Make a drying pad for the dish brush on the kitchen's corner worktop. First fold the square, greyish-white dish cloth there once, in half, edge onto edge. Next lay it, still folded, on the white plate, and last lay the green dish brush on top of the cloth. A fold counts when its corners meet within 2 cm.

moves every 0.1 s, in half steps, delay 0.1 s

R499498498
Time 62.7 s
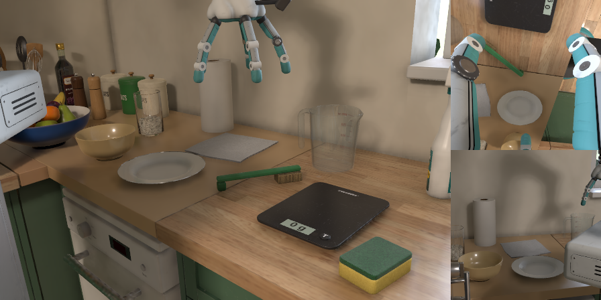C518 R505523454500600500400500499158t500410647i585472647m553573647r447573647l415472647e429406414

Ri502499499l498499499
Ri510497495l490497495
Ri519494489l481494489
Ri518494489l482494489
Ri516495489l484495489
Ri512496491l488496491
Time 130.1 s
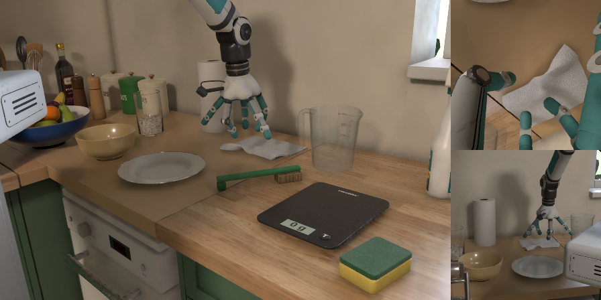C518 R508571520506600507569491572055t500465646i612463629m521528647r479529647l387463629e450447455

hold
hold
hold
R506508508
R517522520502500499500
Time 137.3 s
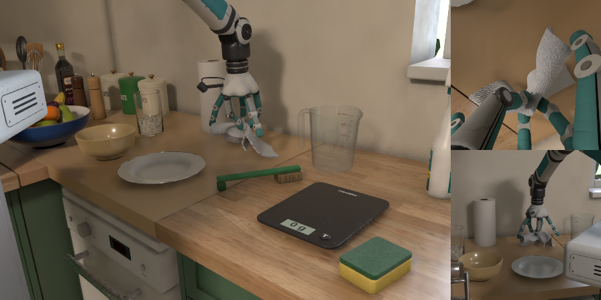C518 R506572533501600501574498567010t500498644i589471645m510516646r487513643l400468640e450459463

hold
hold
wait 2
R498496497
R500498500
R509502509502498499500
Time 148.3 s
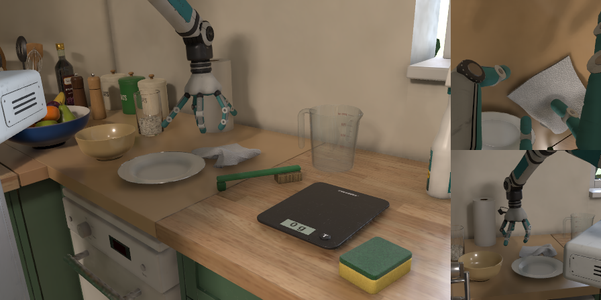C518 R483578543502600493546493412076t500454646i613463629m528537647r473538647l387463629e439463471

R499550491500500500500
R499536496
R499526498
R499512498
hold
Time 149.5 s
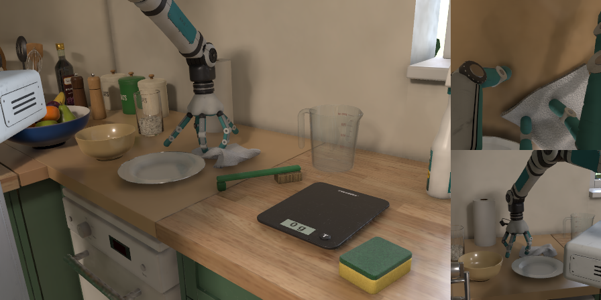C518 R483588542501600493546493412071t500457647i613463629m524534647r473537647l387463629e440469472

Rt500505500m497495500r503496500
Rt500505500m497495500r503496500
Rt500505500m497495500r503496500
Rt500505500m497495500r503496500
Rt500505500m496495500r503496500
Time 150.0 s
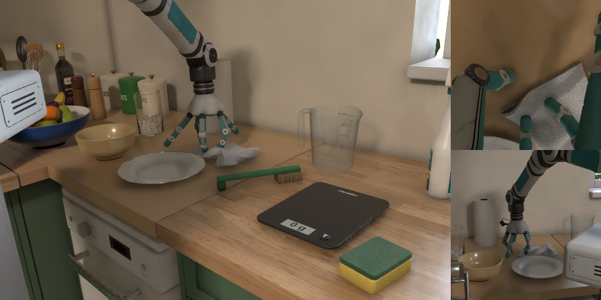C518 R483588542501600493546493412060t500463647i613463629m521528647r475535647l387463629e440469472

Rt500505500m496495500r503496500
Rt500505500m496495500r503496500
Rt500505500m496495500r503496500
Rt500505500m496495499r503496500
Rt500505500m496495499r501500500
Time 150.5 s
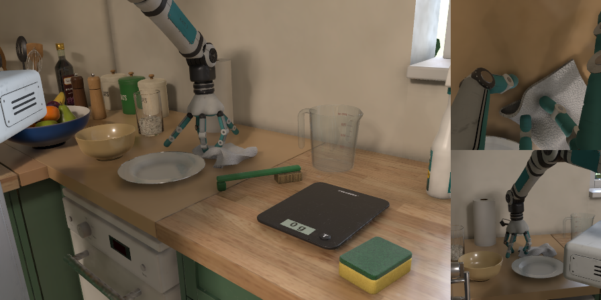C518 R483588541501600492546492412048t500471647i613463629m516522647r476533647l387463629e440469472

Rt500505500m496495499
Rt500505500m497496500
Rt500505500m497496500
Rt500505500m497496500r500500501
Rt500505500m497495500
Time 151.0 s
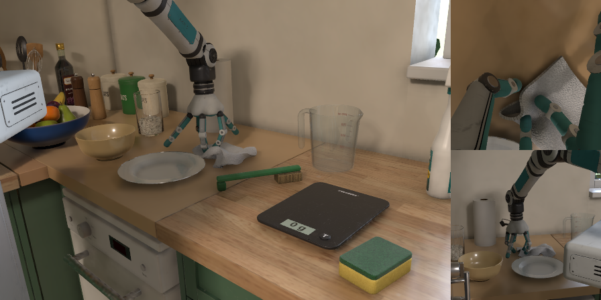C518 R483588541502600492546492412039t500479647i613463629m512516647r476533646l387463629e440469472

Rt500505500m497495500r500501500
Rt500505500m497495500
Rt500505500m496495499
R498506497501500502500t500505500m499498499
Rt500506500
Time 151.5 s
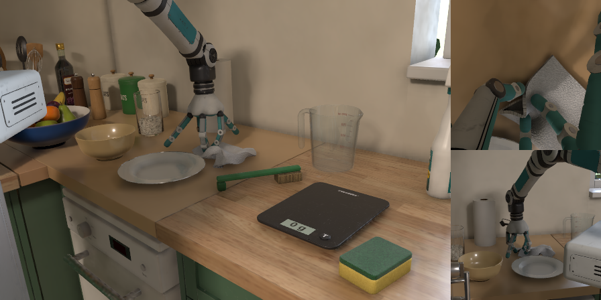C518 R483588541502600492546492412032t500485647i613463629m508513648r475533646l387463629e440469472

R498506497t500507499
Rt500503499
Rt500515490i497501502m492487492r507490497l502501502
R498506497t500526481i494502505m485478484r514480492l504502504
Rt500532473i494502505m481472477r519474487l507503506
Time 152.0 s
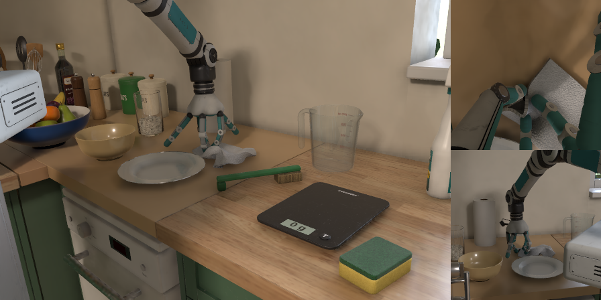C518 R483588541501600492546492412025t500492645i611464631m508513647r478530645l388463630e440469472

Rt500524479i494502505r514481490l507502506
Rt500524480i494502505m484474479r509489494l506502505
R498502497i494502505l506502505
Ri494502504m484474479l506502505
Rt500524479i494502504l504501503
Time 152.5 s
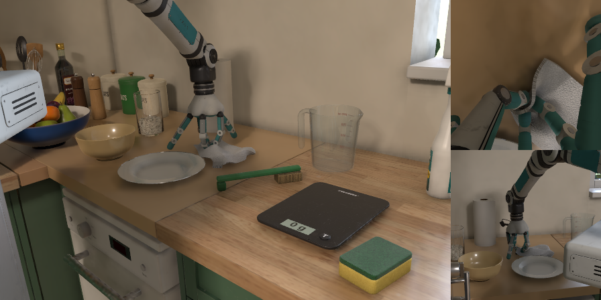C518 R483589541501600492546493412008t500497642i602467638m505511645r486516640l397467638e440469472

Ri493502504m483473479
Ri493502504
Ri493502504
Rt500525479i494502503m483473478
hold
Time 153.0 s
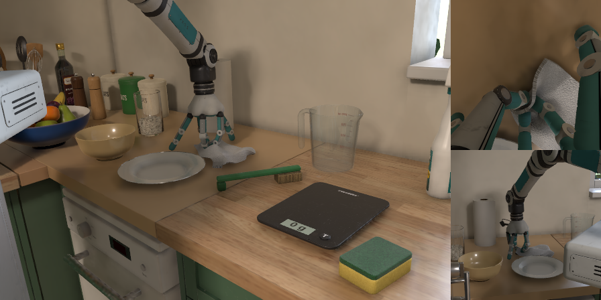C518 R483589541501600492546493412008t500497642i593470644m505511646r486516640l400467640e440469472

hold
Rr509491494
hold
Rt500525478
hold
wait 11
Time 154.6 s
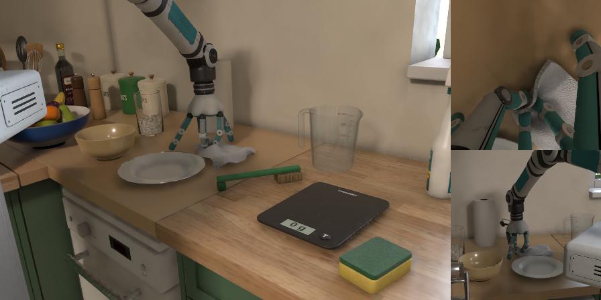C518 R483588541501600492546493412008t500498643i590471645m505511646r486516640l400467640e440469472

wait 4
R498502497
R498488497503500500500
R499472498504500499500
R499454496504500499500m483472477
R499444496504500499500t500526478
R499448498504500499500
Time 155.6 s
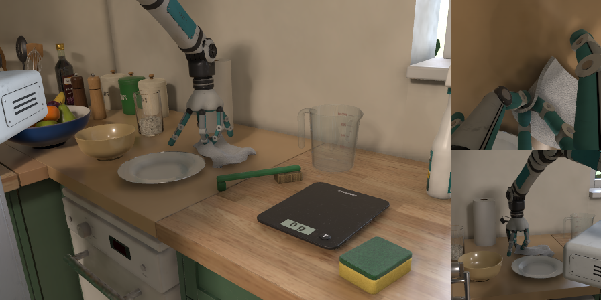C518 R483582541501600495546495412007t500498643i590471645m505511646r487515640l400467640e440461470

R499460498
R499478498
R499490498m482471476r509492494
hold
hold
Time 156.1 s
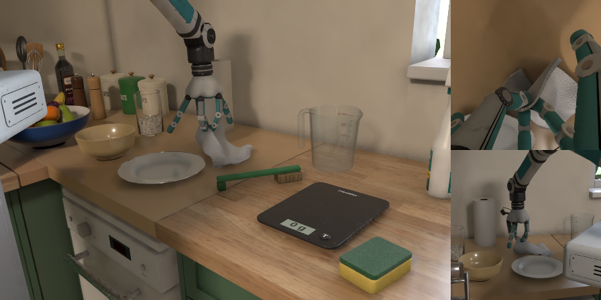C518 R483575541502600496546496412007t500498643i590471645m505512647r487514640l400467640e439457469

hold
Rm482471476
R500488497502498499500
R502472499502494499500
R504448499500488500500t500526477
R507426500500482500500
R507412500500480500500
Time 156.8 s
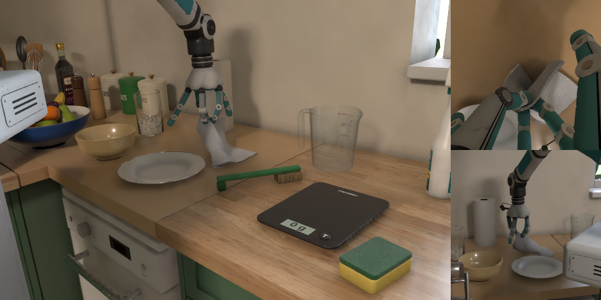C518 R484565542502600497554497416007t500498643i590471645m505511647r487514640l400467640e438451467

R507406500500478500500
R513412501500474500500
R517422503500468500500
R520438503499464498500t500526478m482470475
R521454502499462498500
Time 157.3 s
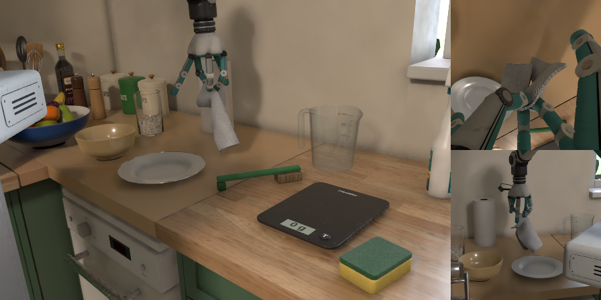C518 R488544543503600498574496433006t500499643i590471645m505512647r486513640l400467640e437443462

R522464504499462498500
R524472503499462498500t500526477m481469475r510493494
R524478503499462498500
R524482503500462497500t500526477m481469474
R522486504500462497500r510493493
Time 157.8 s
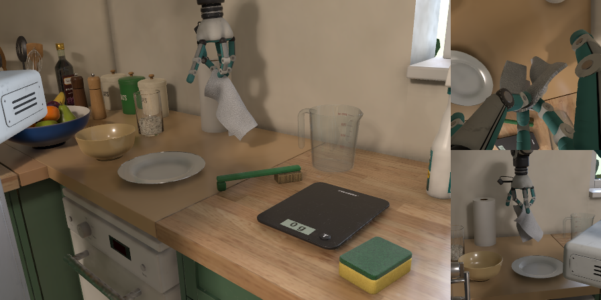C518 R495537544505600499593495463006t500500643i590471645m505512648r486512640l400467640e439444462

R522488504500462497500t500526477m481468473
R522492504499462498500
R524492503499462498500
R525490504502462499500
R525490504502462499500r511493494
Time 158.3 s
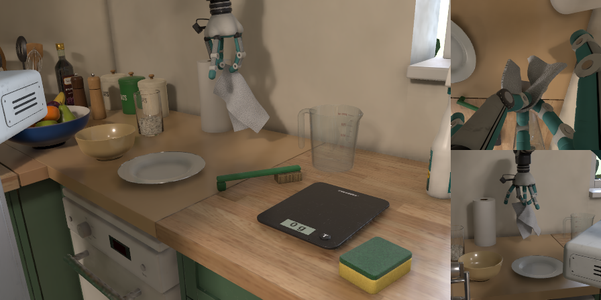C518 R501535546507600501600493498006t500500643i590471645m504513648r485512640l400467640e442448463

R522492504500462497500
R522492504500462497500
R522492504500462497500
R524490503500462497500
R524490503500462497500
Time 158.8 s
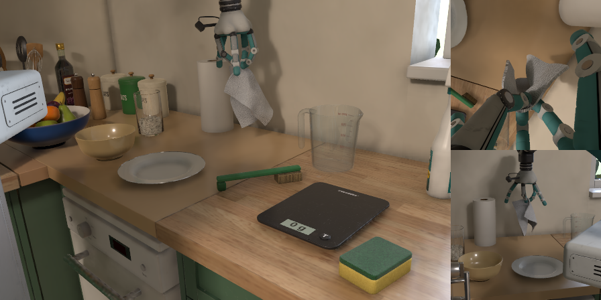C518 R508533548508600504594491533006t500501643i590471645m504513649r485511640l400467640e445453463

R524492503500462497500
R522492504500462497500
R522492504500462497500
R521490502499466498500
R516492501500474500500
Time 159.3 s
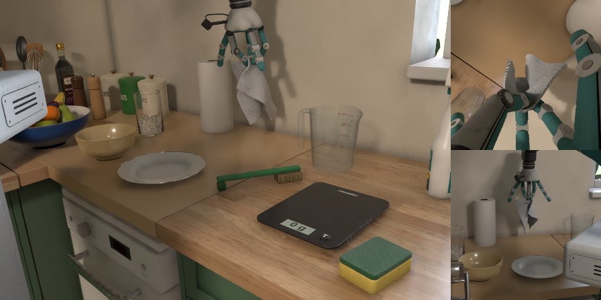C518 R515532549508599507577490564006t500501643i590471645m503514649r485511639l400467640e449460464

R509494499502482499500
hold
R498496497
hold
hold
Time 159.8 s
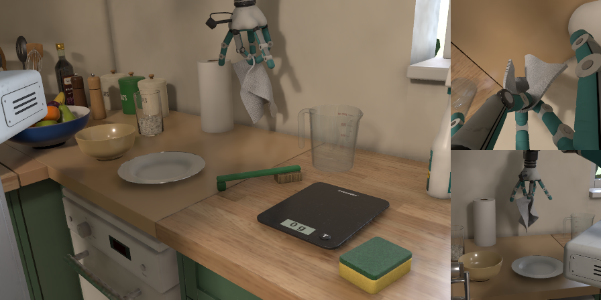C518 R516531550508599508571489569006t500501643i590471645m503514649r485511639l400467640e449462464

hold
hold
hold
hold
hold
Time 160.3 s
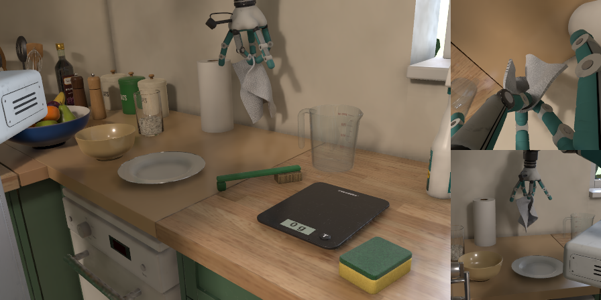C518 R516531550508599508571489569006t500501643i590471645m503514649r485511639l400467640e449462464

hold
hold
hold
hold
hold
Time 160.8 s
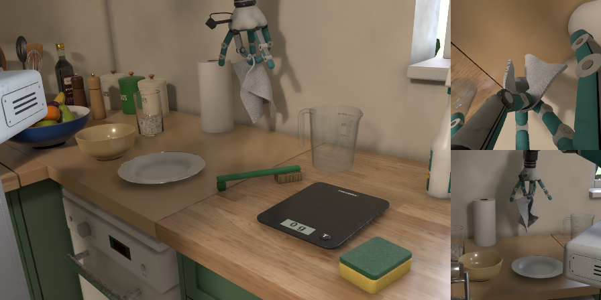C518 R516531550508599508571489569006t500501643i590471645m503514649r485511639l400467640e449462464

hold
hold
hold
hold
hold
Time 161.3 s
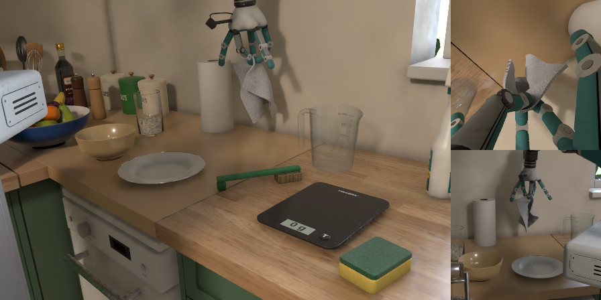C518 R516531550508599508571489569006t500501643i590471645m503514649r485511639l400467640e449462464

R495514496
R494534495
R487558489498500501500
R483570483
R474576474498500501500
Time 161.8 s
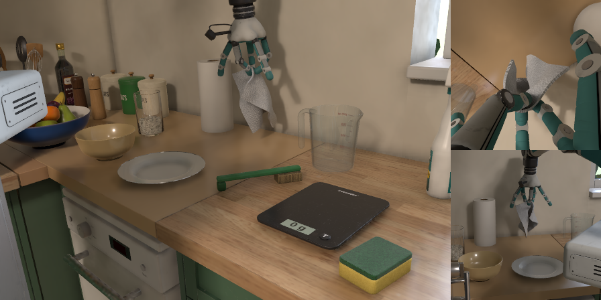C518 R514543548507600507572490569006t500501643i590471645m503514649r485511639l400467640e449461464

R467570467
R461568462498498501500
R458564459497498502500
R454562456
R453558455
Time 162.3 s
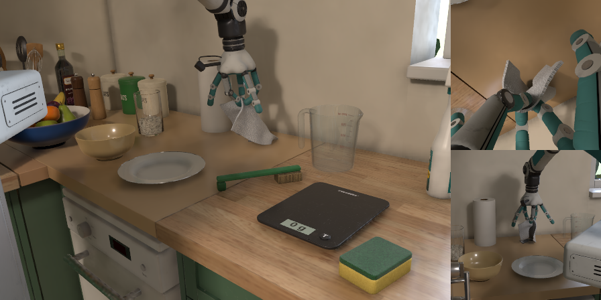C518 R505562538506600505571493570006t500501643i590471645m503514649r485511639l400467640e446453462

R452556453
R451556452
R452554453
R453552455
R463540465
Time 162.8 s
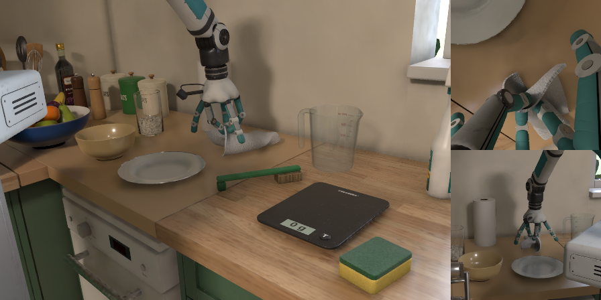C518 R492578526506600505571492570006t500501643i590471645m503514649r485511639l400467640e444448461

R475528476
R486512488
R494504495500500503500
R499498498
hold
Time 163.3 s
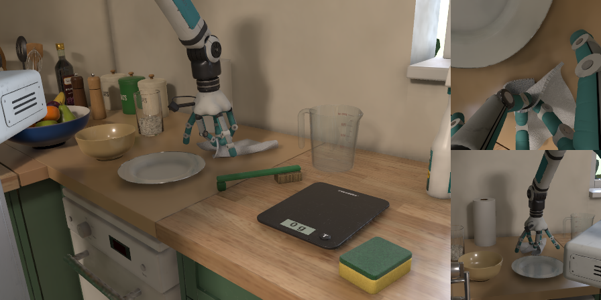C518 R489582523505600505571493570006t500501643i590471645m503514649r485511639l400467640e444448461

hold
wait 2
R502486503
R504470509
R507456517
R508448521498500501500
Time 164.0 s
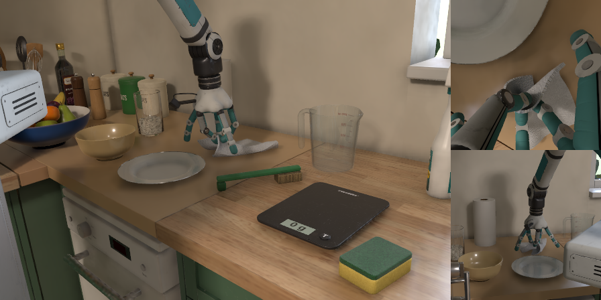C518 R490578525505600505571493570006t500501643i590471645m503514649r485511639l400467640e443446460

R504448529
R494458533498498501500
R479484537498496501500
R468508538500496500500
R461526535500496500500
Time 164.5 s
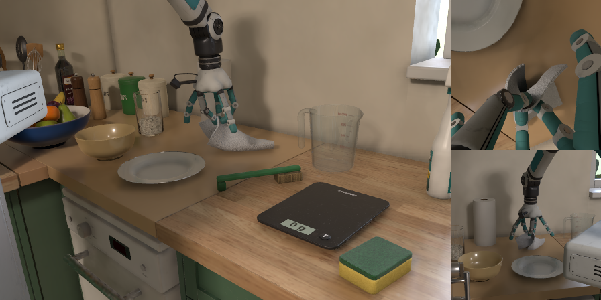C518 R488569534504600503570495571006t500501643i590471645m503514649r485511639l400467640e440447463

R460532531
R460538523
R463538517
R469530512
R479522508
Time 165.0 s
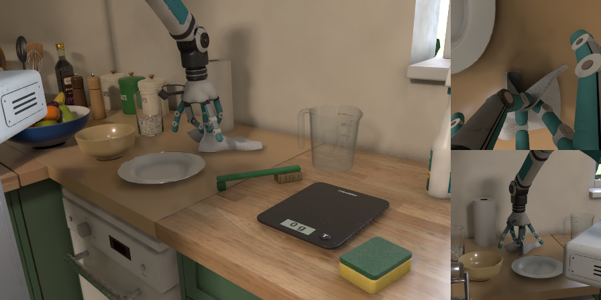C518 R479578541504600503569495572006t500501643i590471645m503514649r485510639l400467640e437453468

R488510504
hold
hold
hold
hold
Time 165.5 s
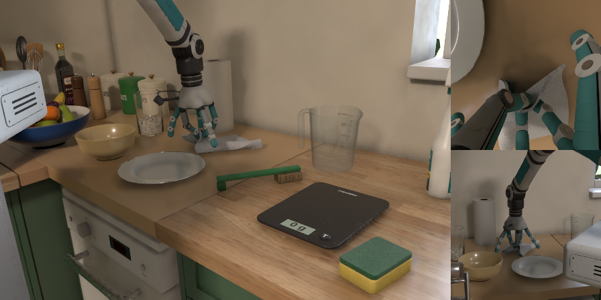C518 R476581542504600503569495572006t500501643i590471645m503514649r485510639l400467640e436455469

R507486495
R516470491500502500500
R528458485
R535452480500504503500
R542456473500506503500
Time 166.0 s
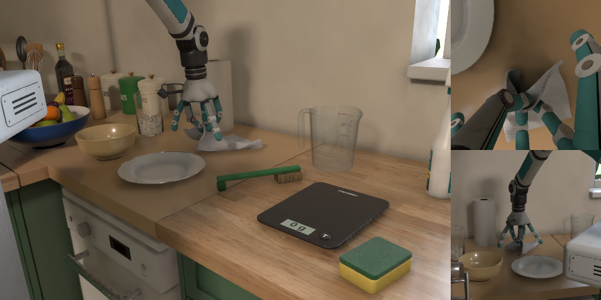C518 R481574539503600503571496571006t500501643i590471645m503514649r485510639l400467640e438450466

R546464468498506501500
R544480459
R545488453500504500500
R546494450500504500500
R544496451500504500500
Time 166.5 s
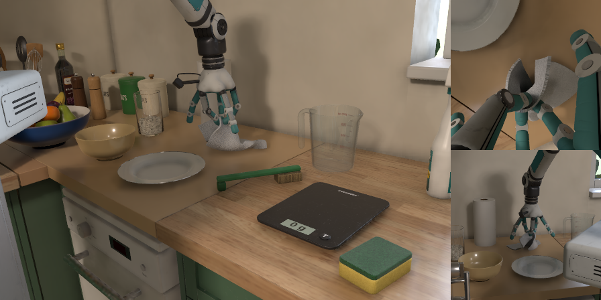C518 R494569529502600503574496568006t500501643i590471645m503514649r485511639l400467640e444446460

R544498451499504498500
R542498453499506498500
R535498460
R525498470500502500500
R512498482
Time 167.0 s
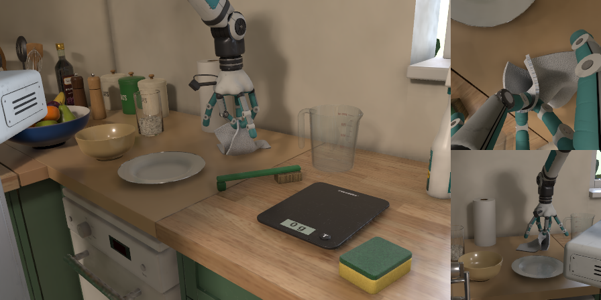C518 R504569519503600502576496565006t500501643i590471645m503513649r485511639l400467640e448445456

hold
hold
R497498500
hold
hold
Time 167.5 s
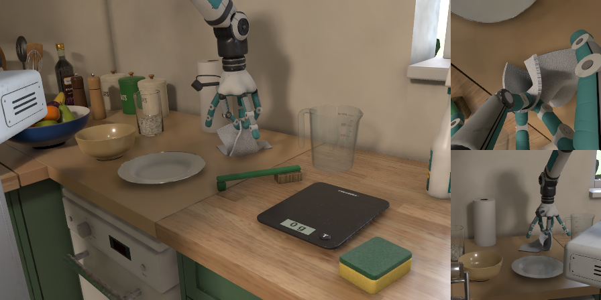C518 R505569518503600502576497565006t500501643i590471645m503513649r485511639l400467640e449445455

hold
hold
hold
hold
hold
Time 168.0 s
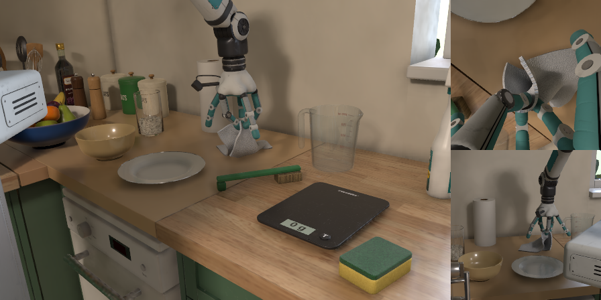C518 R505569518503600502576497565006t500501643i590471645m503513649r485511639l400467640e449445455

hold
hold
hold
hold
hold
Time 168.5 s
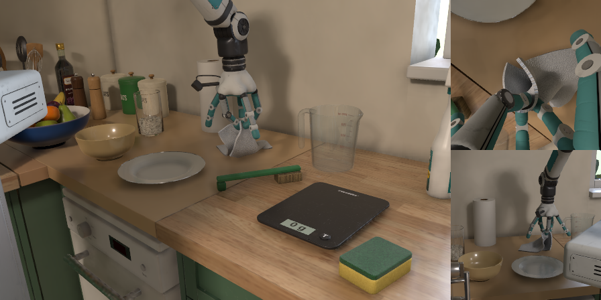C518 R505569518503600502576497565006t500501643i590471645m503513649r485511639l400467640e449445455

hold
hold
hold
hold
hold
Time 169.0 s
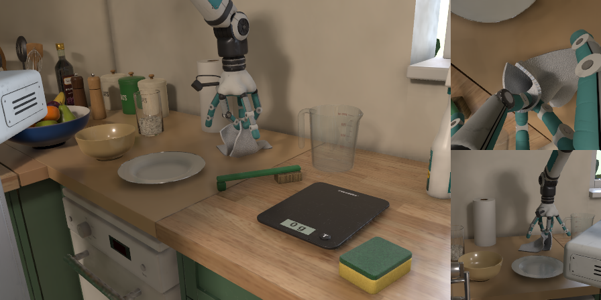C518 R505569518503600502576497565006t500501643i590471645m503513649r485511639l400467640e449445455

hold
hold
hold
hold
hold
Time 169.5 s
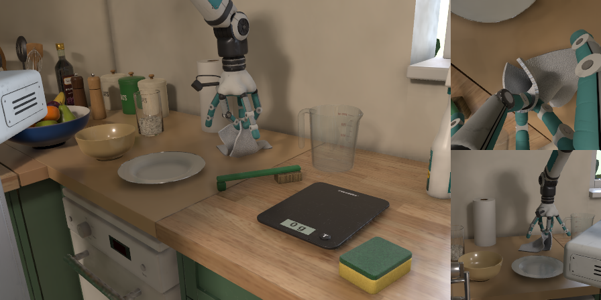C518 R505569518503600502576496565006t500501643i590471645m503513649r485511639l400467640e449445455

hold
hold
hold
hold
hold
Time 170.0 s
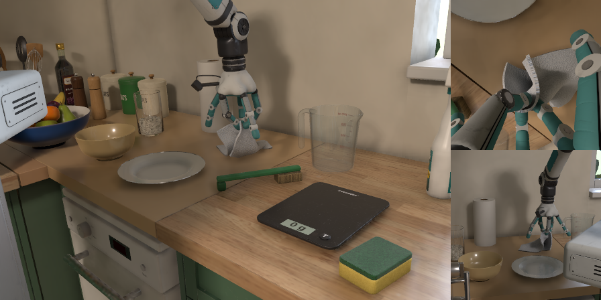C518 R505569518503600502576497565006t500501643i590471645m503513649r485511639l400467640e449445455

hold
hold
hold
hold
hold
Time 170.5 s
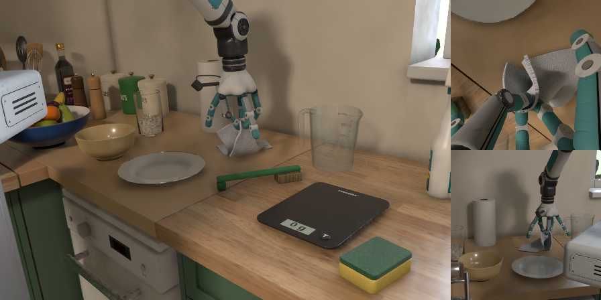C518 R505569518503600502576497565006t500501643i590471645m503513649r485511639l400467640e449445455

R500482503500506500500
R503464510502514499500
R505440521503524500500
R506426525503530500500
R506420530504534499500
